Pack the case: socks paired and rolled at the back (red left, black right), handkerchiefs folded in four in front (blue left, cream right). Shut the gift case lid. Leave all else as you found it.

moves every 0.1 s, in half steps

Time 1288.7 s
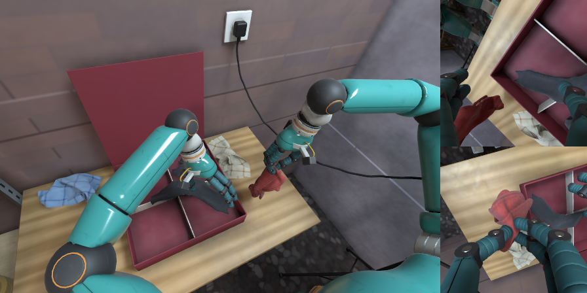C548 R548616340482598496405482476000t500490647i512508647m488507648e634567351 L506635326533593482419538544120t500570645i512432646m488433646e457597271

R460482505 L484494498
R460482505 L486494498
R474490501
L498500500
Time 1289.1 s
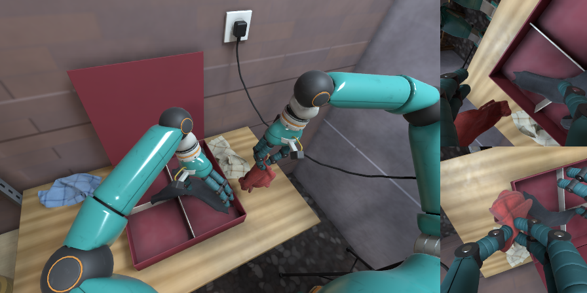C548 R542613340483598495405482476000t500490647i512508647m488507648e626566350 L504634326533593482419538544120t500570645i512432646m488433646e456597269

hold
hold
hold
hold
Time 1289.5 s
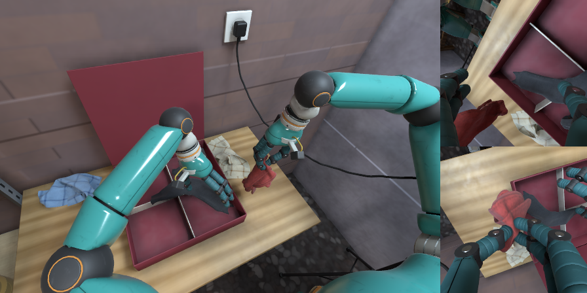C548 R542613340482598496405482476000t500490647i512508647m488507648e626566350 L504634326533593482419538544120t500570645i512432646m488433646e456597269

hold
hold
hold
hold
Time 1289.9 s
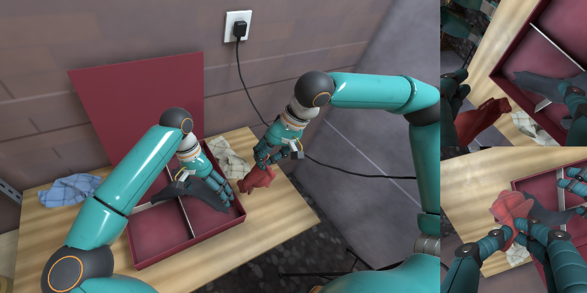C548 R542613340482598496405482476000t500490647i512508647m488507648e626566350 L504634326533593482419538544120t500570645i512432646m488433646e456597270

hold
hold
hold
hold
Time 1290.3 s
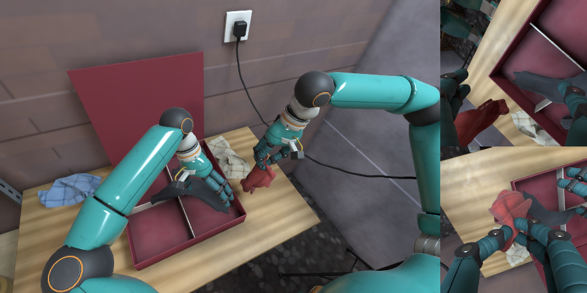C548 R542613340482598496405482476000t500490647i512508647m488507648e626566350 L504634326533593482419538544120t500570645i512432646m488433646e456597270

hold
hold
hold
hold
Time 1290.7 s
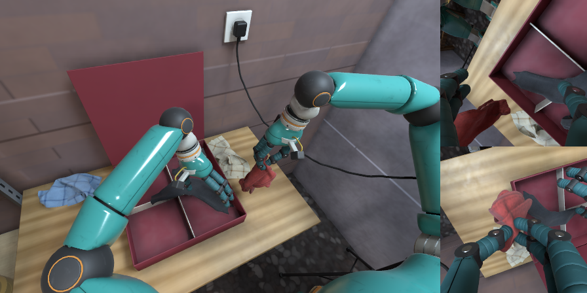C548 R542613340482598496405482476000t500490647i512508647m488507648e626566350 L504634326533593482419538544120t500570645i512432646m488433646e456597270

hold
hold
hold
hold
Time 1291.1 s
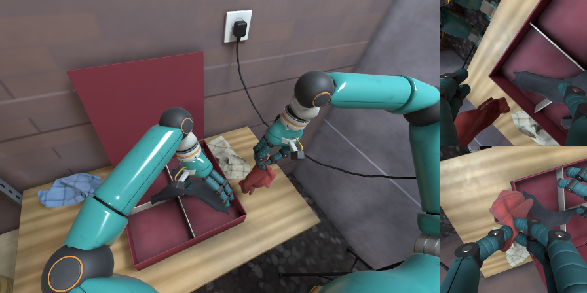C548 R542613340482598496405482476000t500490647i512508647m488507648e626566350 L504634326533593482419538544120t500570645i512432646m488433646e456597270

hold
hold
hold
hold
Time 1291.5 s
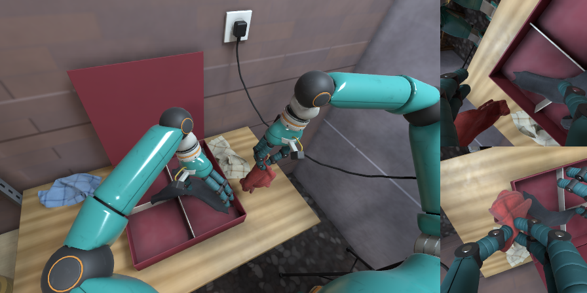C548 R542613340482598496405482476000t500490647i512508647m488507648e626566350 L504634326533593482419538544120t500570645i512432646m488433646e456597270

hold
hold
hold
hold
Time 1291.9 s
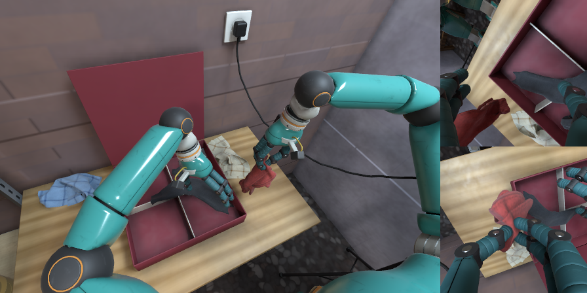C548 R542613340482598496405482476000t500490647i512508647m488507648e626566350 L504634326533593482419538544120t500570645i512432646m488433646e456597270

hold
hold
hold
hold
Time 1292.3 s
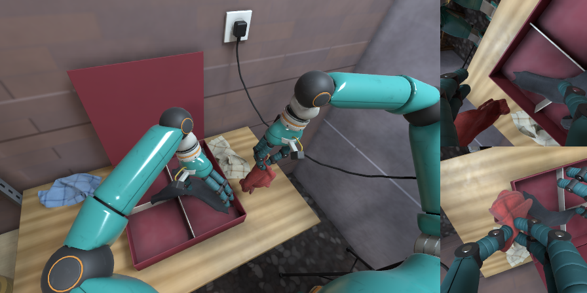C548 R542613340482598496405482476000t500490647i512508647m488507648e626566350 L504634326533593482419538544120t500570645i512432646m488433646e456597270

hold
hold
R502512502
R504524502
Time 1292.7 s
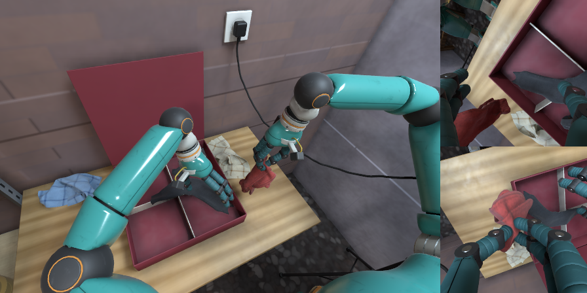C548 R542614340482598496405482476000t500490647i512508647m488507648e626566350 L504634326533593482419538544120t500570645i512432646m488433646e456597270

R506532502
R506530500e510506502
R512530500500500502500 Le500494498
R520526500
